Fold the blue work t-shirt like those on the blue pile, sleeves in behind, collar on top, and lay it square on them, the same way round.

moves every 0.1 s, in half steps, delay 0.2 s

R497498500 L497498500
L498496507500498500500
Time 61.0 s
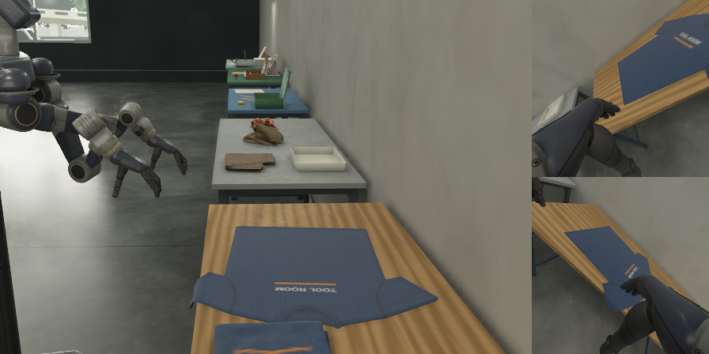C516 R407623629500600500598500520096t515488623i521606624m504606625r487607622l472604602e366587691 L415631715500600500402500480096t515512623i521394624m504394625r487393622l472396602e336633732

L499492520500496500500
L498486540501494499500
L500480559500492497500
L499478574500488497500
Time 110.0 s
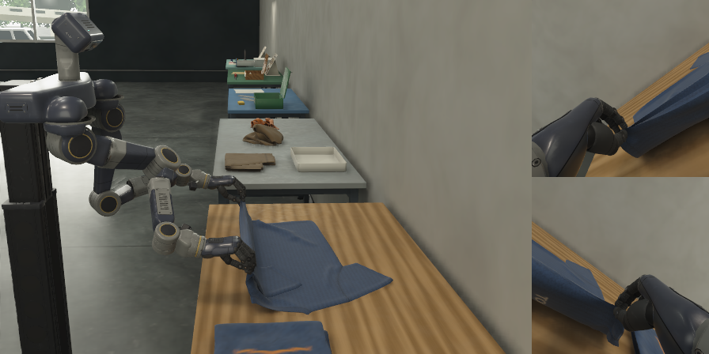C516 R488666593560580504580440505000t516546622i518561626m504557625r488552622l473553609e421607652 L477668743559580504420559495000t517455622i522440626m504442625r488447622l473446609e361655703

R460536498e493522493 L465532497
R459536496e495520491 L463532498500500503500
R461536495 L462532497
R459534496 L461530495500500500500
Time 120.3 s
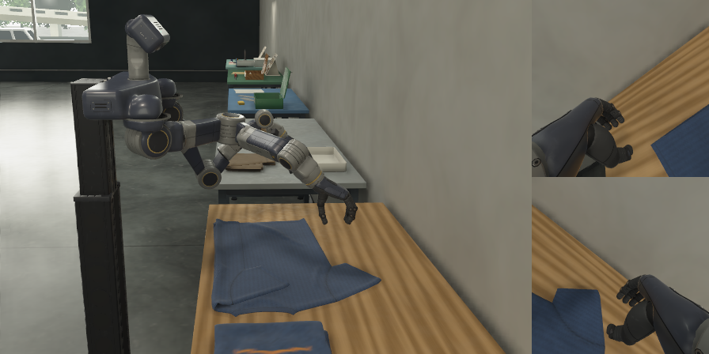C516 R554640622509600501599491508047t515515625i521578625m504578625r488578622l473580609e472583674 L534640754510600500401510493041t515481624i521425625m504424625r488423621l472421609e446643751

R542554514500498503500t500505500i500497500m500498500l500499500 L505554490t500496499i500502500
R542554514500500503500t499500500i500499500m500499500r500499500l500499500e520524471 L503554489500500503500t500499500m500503500r500502500l500502500
R540554512500500503500l500499500e522522467 L502554487501500504500t500497500i500502500m500501500
R540554512500498503500m500499500r500498500l500499500e519528464 L503554489501498504500t500500501m500502500r500502500l501502500
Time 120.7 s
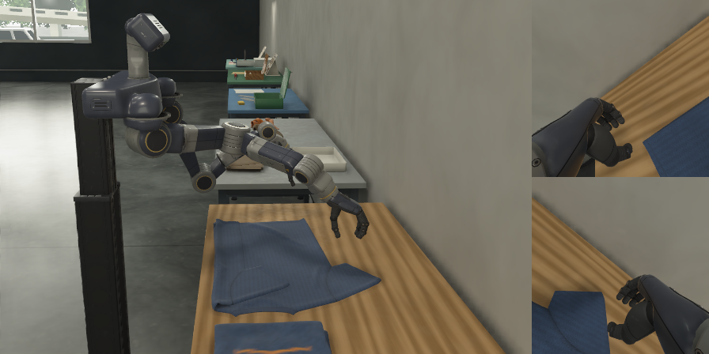C516 R563653625505600501599495509041t516519625i521575625m504576625r488577622l473579609e476590669 L535653752506600500401506491037t515478624i521427625m504426625r488425621l472423609e442645747

R540552512500498503500l500499500e521528460 L503552489498498504500t500497500i500502500
R539550511500498503500t500501500i500499500l500499500 L503550489498498504500t499500500m500502500r500502500l500502500
R536546510500500503500t500501500l500499500 L503546489
R531540510 L503542492501500501500t500500499m501500500
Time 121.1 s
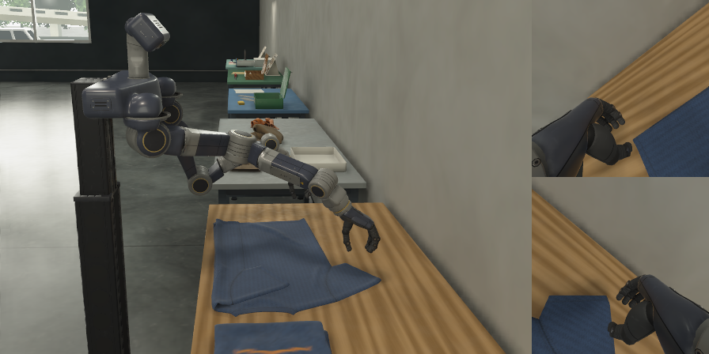C516 R573665628502600500599498510041t515519624i521575625m504575625r488575622l473578609e480595661 L536665750502600500400502490033t515476625i521429625m504428625r488427621l473426609e439647745

R522530507500500500500 L502530493501500501500t501500500m500501500
R515520505500498500500 L499520496
R505510503 L497510497t500501500
L499502499499500501500
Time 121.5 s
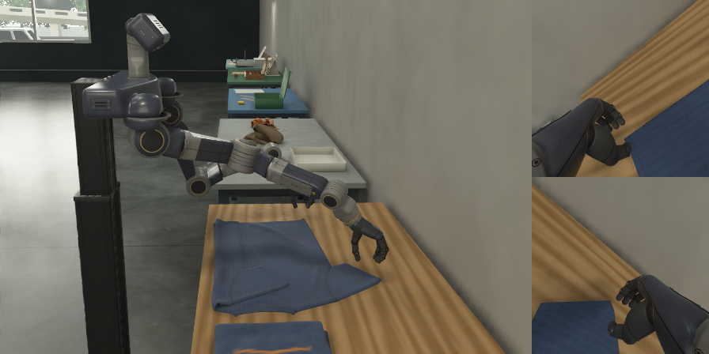C516 R579673630500600500599500510040t515520624i521574625m504575625r488575622l473577609e484600653 L537673748501600500400501490032t515476624i521429625m504429625r488429621l472427609e437648743

L499498499
hold
hold
L497498500
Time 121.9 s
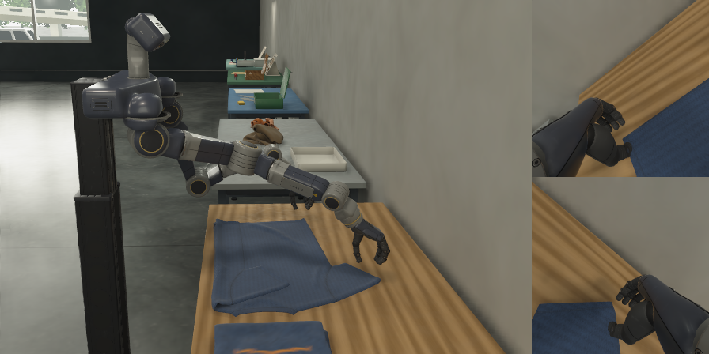C516 R580674631500600500599500511040t515520624i521574625m504575625r488575622l473577609e484601651 L537674748500600500400500490033t515477624i521429625m504430625r488429621l472427609e437648743

hold
R497496497
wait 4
Re495522494
Re489538491
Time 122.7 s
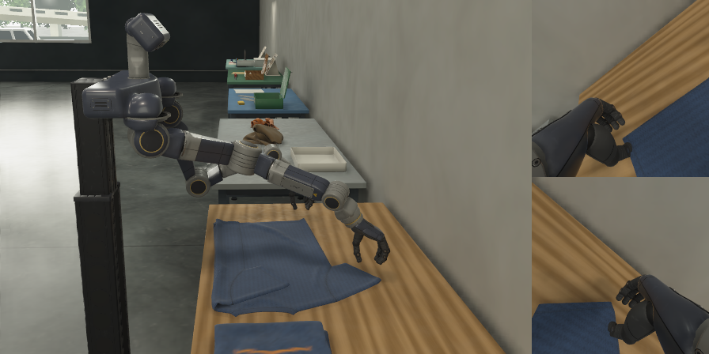C516 R580674630500600500599500511040t515520624i521574625m504575625r488575622l473577609e484601651 L537674748500600500400500490033t515477624i521429625m504430625r488429621l472427609e437648743

Re489542488
Re489538485
Re491538481
Re491536478
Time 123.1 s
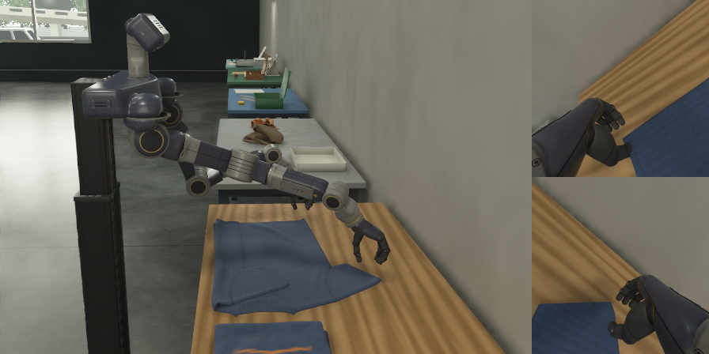C516 R580674631500600500599500511040t515520624i521574625m504575625r488575622l473577609e482607650 L537674748500600500400500490033t515477624i521429625m504430625r488429621l472427609e437648743

Re491532475
Re493530474
Re493528471
Re495526470
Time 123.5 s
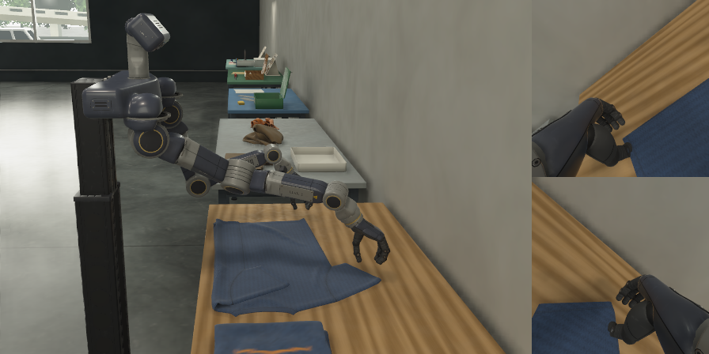C516 R580674630500600500599500511040t515520624i521574625m504575625r488575622l473577609e480615647 L537674748500600500400500490033t515477624i521429625m504430625r488429621l472427609e437648743

R497498500e496524469
Re498522467
Re496518466
Re498516464
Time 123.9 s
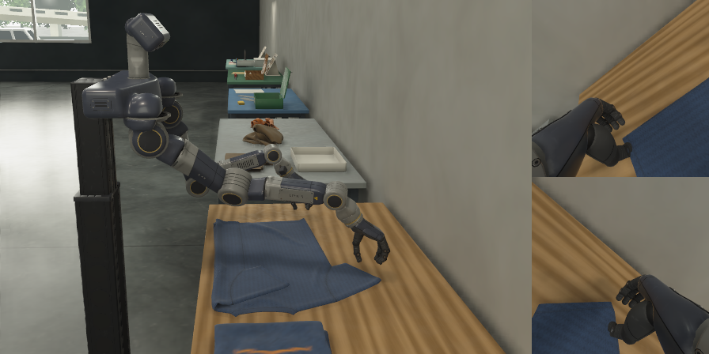C516 R580674631500600500599500511040t515520624i521574625m504575625r488575622l473577609e478622641 L537674748500600500400500490033t515477624i521429625m504430625r488429621l472427609e437648743

Re498514464
Re501510465
Re501508465
Re502506466
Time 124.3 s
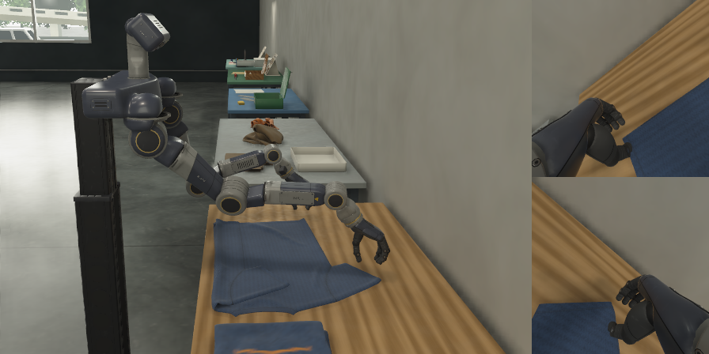C516 R580674631500600500599500511040t515520624i521574625m504575625r488575622l473577609e477626634 L537674748500600500400500490033t515477624i521429625m504430625r488429621l472427609e437648743

hold
hold
R497516500 L499516501t500501500
R497534500 L499534501t500500501m500499500
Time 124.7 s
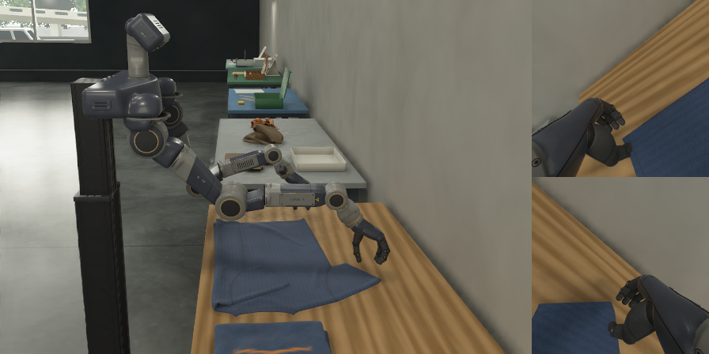C516 R580674630500600500599500510040t515520624i521574625m504575625r488575622l473577609e476628628 L537674748500600500400500490033t515477624i521429625m504430625r488429621l472427609e437648743

R499542499 L499540501
R500538497 L500538500i500499500
R499538499 L500540500
R497536500 L499538501t500500499
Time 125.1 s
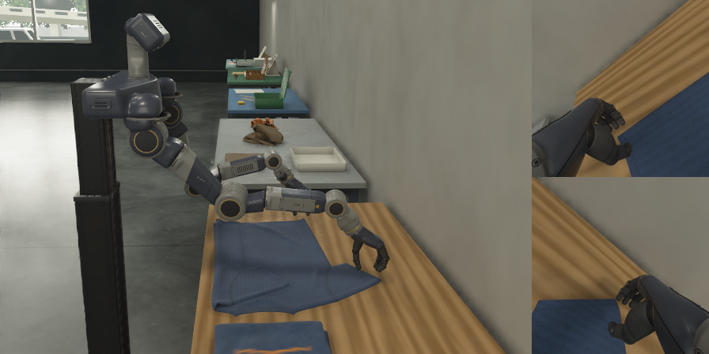C516 R580681630500600500599500511040t515520624i521574625m504575625r488575622l473577609e476628628 L537681749500600500400500490033t515477625i521429625m504429625r488429621l472427609e436649742

R497522500 L497522500
L497506500
hold
hold
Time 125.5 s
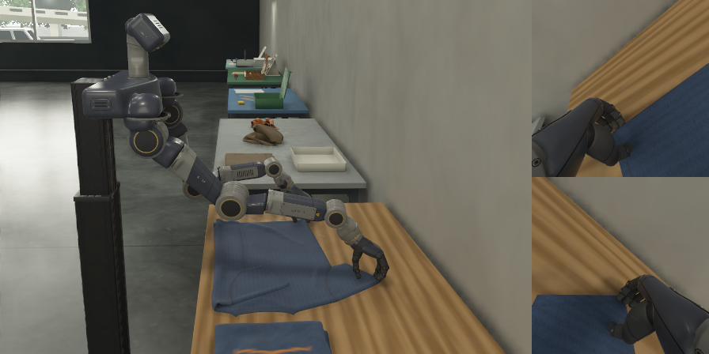C516 R580688630500600500599500511040t515520624i521574625m504575625r488575622l473577609e477628627 L537688749500600500400500490034t515477624i521428625m504429625r488429621l472427609e434650741

hold
R497504500 L499504499
R497508500 L499508499
R497510500 L499510499
R497508500 L499508501
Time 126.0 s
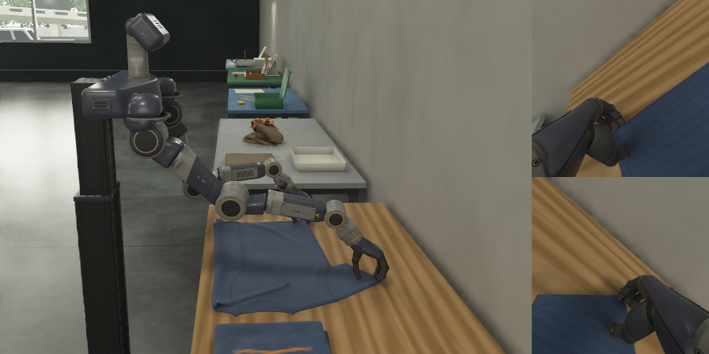C516 R580688630500600500599500511040t515520624i521574625m504575625r488575622l473577609e477627627 L537688749500600500400500490034t515477624i521428625m504429625r488429621l472427609e434650741

Rt500499500
R496504498i500501500
Lt500501501
hold
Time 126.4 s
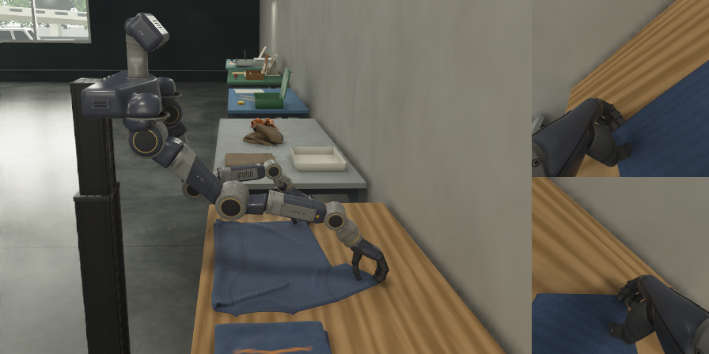C516 R580689630501600500599499511040t515519624i521574625m504574625r488575622l473577609e477627627 L537689749500600500400500490034t515477624i521428625m504429625r488429621l472427609e434650741

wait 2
R494504500t500503500i500499500m500499500r500494500l500494500 L496504498t500497500i500501500r500505500l500505500
R493504498t501511498i500495499m500497499 Lt500491498i500504499m500502499
R492504500t502521495i500489498m500494498r500495500l500495500 L494504500t501483496i500508499m500505499
R492504500t503528491i499485497m500492498r500497500l500497500 L494504500t502475492i500512497m500507498r500502500l501502500
R492502500t502522492i499487497m500492498r500497500l500497500 L494502500t502476491i499513496m500507498r500502500l501502500
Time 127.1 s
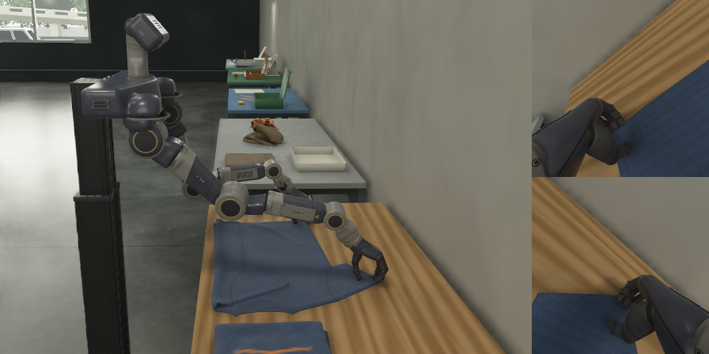C516 R580689630501600500599499511032t515525623i521571625m504572625r488570622l472572609e477627627 L537689749500600500400500490027t515473624i521431625m504430625r488433621l472431609e434650741

R492500500t501513496i500491498m500493499r500496500l500496500 L494500500i499510497m500507499r500504500l500504500
Rt500505500i500494499m500495500r500495500l500495500 L494498500t501492498
R492500500t500504500r500495500l500495500 L494498500t501492498m500504500r500503500l500503500
R492500500t500503500m500497501r500495500l500495500 L494498500i500509498r500503500l500503500
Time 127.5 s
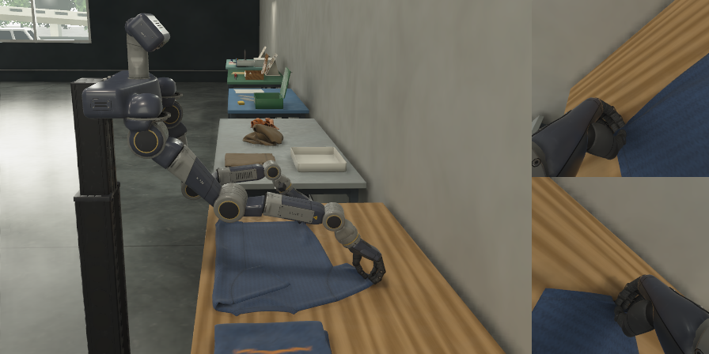C516 R579690630500600500599500510000t517547618i521561623m504563623r488566622l472568609e475629627 L536690749500600500400500490001t516454618i520439623m504438623r488436621l472434609e433650740

R492500500t500501500r500495500l500496500 L494498500t501494498m500503499r500504500l500504500
Rt499500501i500493499l500497500 L494498500m500503499
R494500500t500503499i500492498m500498499l500497500 L494500500t501493497i500510497m500504499r500503500l500503500
R492500500t500506498i500491498m500497500r500498500 L496500498t501492497
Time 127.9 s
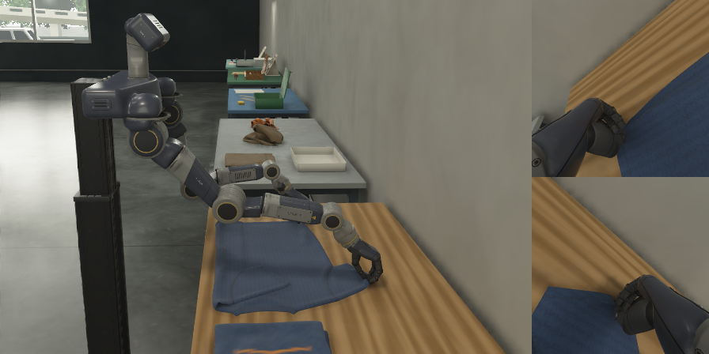C516 R578690630501600500599499510000t517546619i521561624m504559624r488559622l472562609e474630627 L535690749500600500400500490000t517454619i521439624m504440623r488441621l472439609e432651740

Rt501510496i500490497m500496499r500498500l500498500 L496500498t501489495i499512496m501504499
R493502501t501513494i499488496m500496499 L493500498t501486494i499513496m501505499
R492502500t501514494i499487496m500496499r500498500l500498500 Li499514495r500501500
R492502500t502514493i499486495 L494500500t501485493i500515495m500506498l500501500
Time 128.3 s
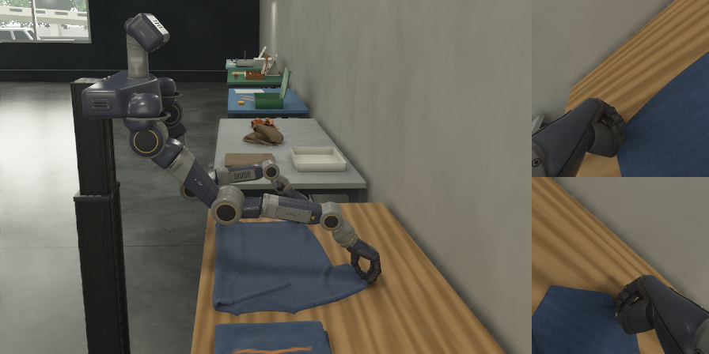C516 R577689630501600500599499510000t516546620i521559624m504556623r488557622l472559609e473631627 L535690749500600500400500490000t517454620i521439624m504441624r488443621l472441609e432651740

R492502500t503513494i499485495m500497499r500498500l500498500 L494500500t501484493r500502500l500502500
Rt503511495m500496499r500497500l501498500 L494500500i499516495
R494500500i500488495 Lt501484492m500506497
Ri500487495l500498500 L496502498t501484492i499517494m501507498r500502500l501502500
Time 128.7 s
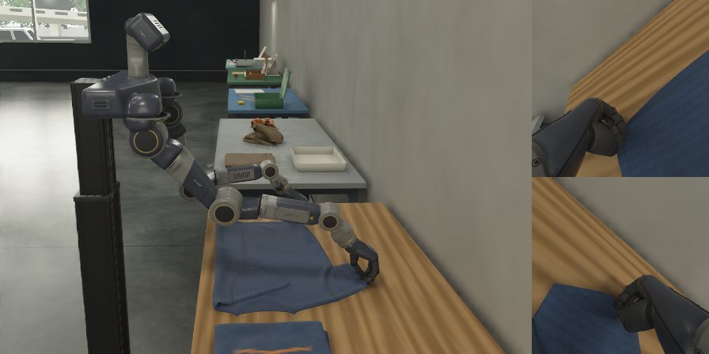C516 R576689630501600500599499510000t515552618i520556624m504554623r488555622l472557609e472632627 L534690749500600500400500490000t517453620i521439625m504442624r488444621l472442609e431651739

Rt503512495i499486495m501496499r500498500l500498500 Lt502483492
R497502500 Lm501507497
Rt503512494i499486494m501495498l500499500 Lt501482491i499518494m500508497r500501500l500501500
Rt504513493i499485494r500499500l500498500
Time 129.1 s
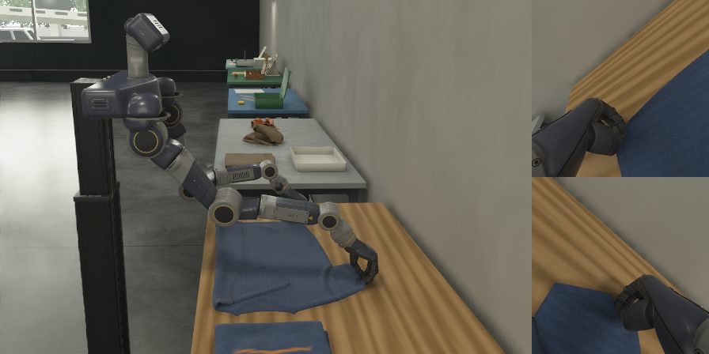C516 R576689630501600500599499510000t514552619i521556625m504554624r488552622l472554609e472633627 L533690749500600500400500490000t517453621i521439626m504442625r488446621l473444609e431651739

hold
Lt501481491r500501500l500501500
Li498518493
Rm500495498 Lm501508497r500501500l500501500
R496496498 L497500500501500499500t501480490i499519493m501508496
R496486498499500499500 L497496500r500501500l500501500
R494472500500500497500r500499500 L497490500500500497500
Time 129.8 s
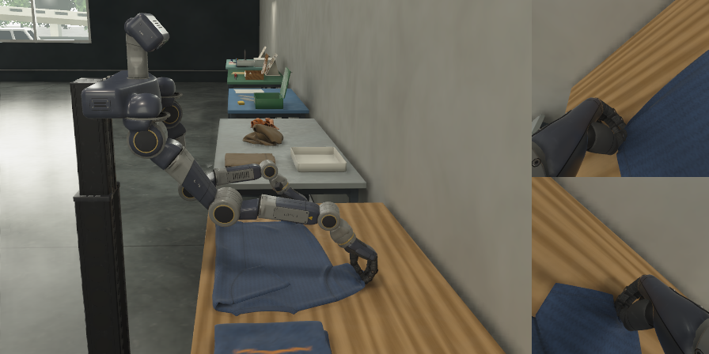C516 R575689630500600500599499511000t514552619i520556625m504553624r488551622l472552609e472633627 L533689748501600500400501490000t517453621i520440626m504443625r488448621l472446609e431651739

R492462500500500494500 L496484498500500494500
R489454499500500494500t504514493 L494478500
R485450498500500494500 L493476501500500494500
R482448498502500493500t501490505i501497500m500499501r500497499l500497500 L493478501500500492500
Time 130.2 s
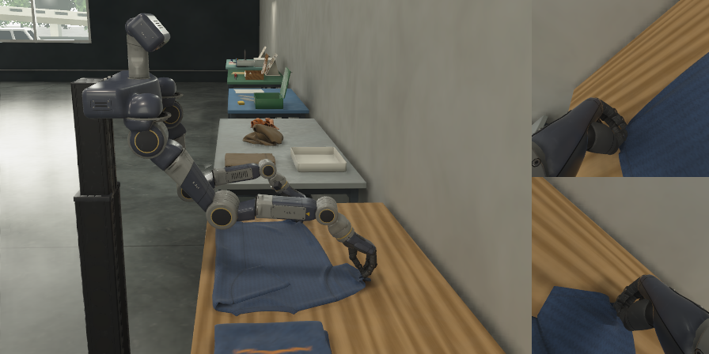C516 R574683630503600500599497511000t514552619i520556625m504553624r488550622l472552609e470635628 L533687748503600500401503490000t518454622i522440626m504444625r488449621l472447609e429652739

R476450497502500493500t501491505i501495500m500497501 L492482500500500492500
R473452497502500493500i500494500r500501500l500499500 L490482498502500493500
R470454497500500494500t501502500i499493497m500498499l500503500 L487482498502500493500
R466458495500500494500t501508497i499490496m501497498 L487482498502500493500
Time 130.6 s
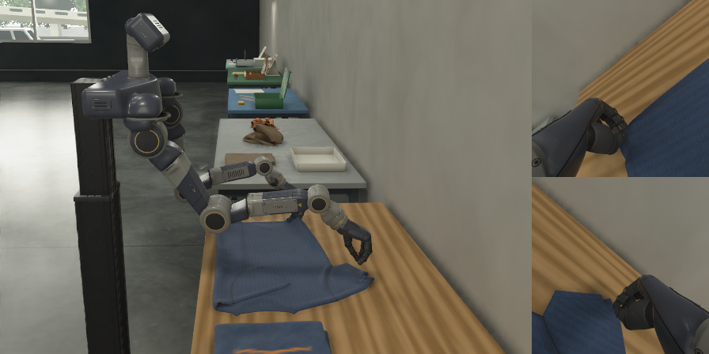C516 R570672630508600501599491510000t515548622i522556626m504551625r488548621l472550609e465638629 L532683748509600501401509490000t518454622i522440626m504444625r488449621l472447609e427652737

R475472496t501500501i499495498m500499500 L492488500
Rt501498501i500496499m500499500
R497498500500500500500
L499500499
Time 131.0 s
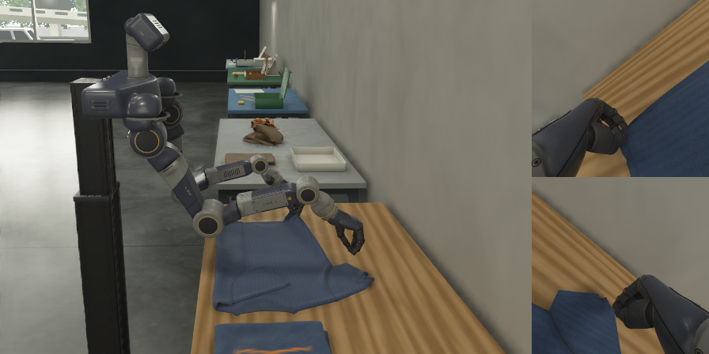C516 R565665629512599501599488510000t515548623i521555626m504551626r488550622l472553609e460642629 L530680748512599502401512490000t518454622i522440626m504444625r488449621l472447609e424653736

Rt500499500
L497498500
Rt500499500
hold
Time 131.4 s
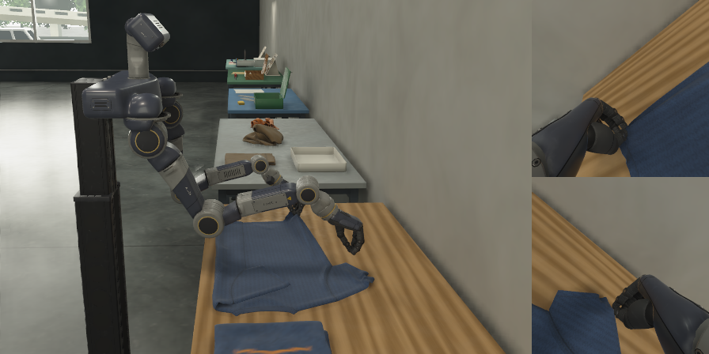C516 R565665629512599501599488510000t515547623i522555626m504551626r488551622l472553609e460642629 L530680748512599502401512490000t518454622i522440626m504444625r488449621l472447609e424653736

Rt500499500
hold
R500502500t500498500i500497499r500501500
R503510500500500503500t500494501i500501500m500503500r500504500l500503500
R507516502500500506500t499488501i500506500m500506499r500507500l499507500
R508518503t499484502i500508500m500511500r500508500l500508500
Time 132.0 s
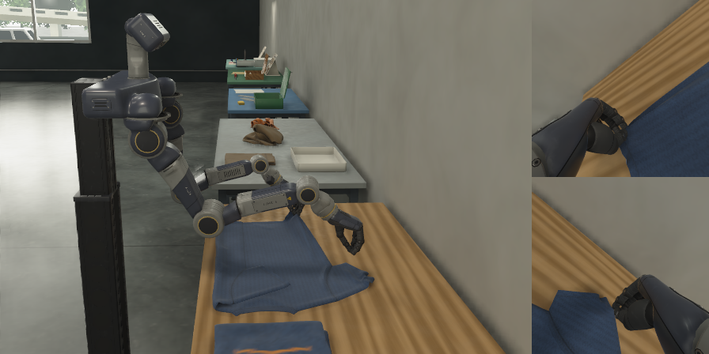C516 R565666629512599501599488510000t515546622i522554626m504551625r488551622l472553609e460642629 L530680748512599502401512490000t518454622i522440626m504444625r488449621l472447609e424653736

R508518503498500504500t500490501i499507500m500508500r500507500l500506500
R507518502500500506500t500490501i499509500m500510501r500508500l500509500
R507518502500500506500r500508500l500508500
R505520503t500492500i500508499m500509500r500509500l500509500
